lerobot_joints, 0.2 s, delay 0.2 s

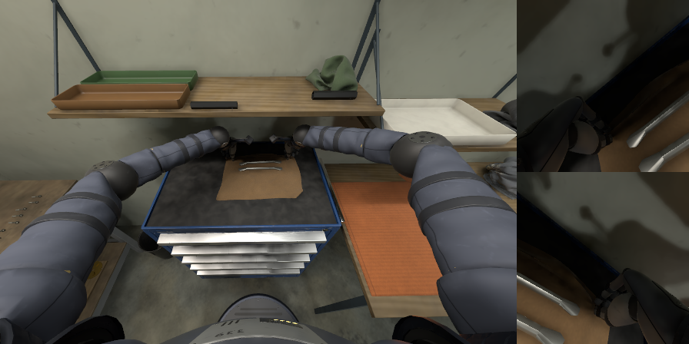R joints 86 21 -113 62 64 -41 60, 718 -136 976, 1 0 -100, 100 4 1, 0, tips 15 37 125, 21 51 126, 4 51 126, -12 47 122, -28 49 110. L joints 72 22 -85 64 46 -54 53, 709 117 976, 1 0 -100, -100 3 -1, 1, tips 16 -36 125, 21 -50 125, 4 -55 126, -13 -47 122, -28 -49 109. Torso joints 820. Base. Head 0 49. Camera 125 0 1529, 66 0 -75, 0 -100 0
{"right_j1.pos": 85.9, "right_j2.pos": 20.7, "right_j3.pos": -113.4, "right_j4.pos": 62.0, "right_j5.pos": 63.5, "right_j6.pos": -40.6, "right_j7.pos": 60.2, "right_grip.pos": 0, "right_thumb_x.pos": 14.6, "right_thumb_y.pos": 37.0, "right_thumb_z.pos": 125.0, "right_index_x.pos": 21.2, "right_index_y.pos": 51.2, "right_index_z.pos": 125.8, "right_middle_x.pos": 3.9, "right_middle_y.pos": 51.4, "right_middle_z.pos": 125.5, "right_ring_x.pos": -12.4, "right_ring_y.pos": 47.5, "right_ring_z.pos": 122.0, "right_little_x.pos": -27.8, "right_little_y.pos": 48.9, "right_little_z.pos": 109.5, "left_j1.pos": 71.6, "left_j2.pos": 21.7, "left_j3.pos": -85.2, "left_j4.pos": 64.2, "left_j5.pos": 45.9, "left_j6.pos": -54.5, "left_j7.pos": 53.1, "left_grip.pos": 1, "left_thumb_x.pos": 15.9, "left_thumb_y.pos": -36.2, "left_thumb_z.pos": 125.3, "left_index_x.pos": 20.5, "left_index_y.pos": -49.6, "left_index_z.pos": 125.3, "left_middle_x.pos": 3.8, "left_middle_y.pos": -54.5, "left_middle_z.pos": 126.2, "left_ring_x.pos": -12.7, "left_ring_y.pos": -47.4, "left_ring_z.pos": 121.8, "left_little_x.pos": -27.9, "left_little_y.pos": -48.6, "left_little_z.pos": 108.7, "t1.pos": 820.2, "forward.pos": 0.0, "left.pos": 0.0, "turn_left.pos": 0.0, "pan.pos": 0.1, "tilt.pos": 48.6}

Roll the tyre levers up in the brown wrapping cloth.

{"right_j1.pos": 85.3, "right_j2.pos": 20.3, "right_j3.pos": -113.5, "right_j4.pos": 61.0, "right_j5.pos": 63.9, "right_j6.pos": -40.3, "right_j7.pos": 59.6, "right_grip.pos": 0, "right_thumb_x.pos": 15.7, "right_thumb_y.pos": 50.8, "right_thumb_z.pos": 120.3, "right_index_x.pos": 20.3, "right_index_y.pos": 42.6, "right_index_z.pos": 122.4, "right_middle_x.pos": 4.2, "right_middle_y.pos": 48.4, "right_middle_z.pos": 124.1, "right_ring_x.pos": -12.4, "right_ring_y.pos": 47.4, "right_ring_z.pos": 122.0, "right_little_x.pos": -27.6, "right_little_y.pos": 49.4, "right_little_z.pos": 109.5, "left_j1.pos": 71.2, "left_j2.pos": 21.3, "left_j3.pos": -85.3, "left_j4.pos": 63.1, "left_j5.pos": 46.1, "left_j6.pos": -54.0, "left_j7.pos": 52.7, "left_grip.pos": 0, "left_thumb_x.pos": 16.4, "left_thumb_y.pos": -50.5, "left_thumb_z.pos": 120.8, "left_index_x.pos": 20.2, "left_index_y.pos": -45.8, "left_index_z.pos": 122.8, "left_middle_x.pos": 4.6, "left_middle_y.pos": -47.9, "left_middle_z.pos": 123.8, "left_ring_x.pos": -12.6, "left_ring_y.pos": -47.6, "left_ring_z.pos": 121.7, "left_little_x.pos": -27.8, "left_little_y.pos": -49.2, "left_little_z.pos": 109.2, "t1.pos": 819.7, "forward.pos": 0.0, "left.pos": 0.0, "turn_left.pos": 0.0, "pan.pos": 0.1, "tilt.pos": 48.6}
